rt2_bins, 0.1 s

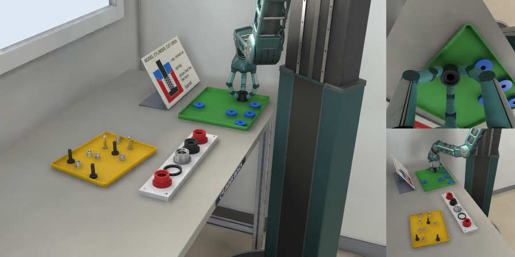R -170 -378 852, 0 0 -100, 72 70 0, 35, tips 0 -26 152, 22 13 152, -22 13 152. Base. Camera 1043 892 1576, -55 -71 -45, -79 61 1

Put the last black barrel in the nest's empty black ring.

0 128 128 132 128 128 128 221 128 128 128 128 128 128 128 128 128 128 128 128
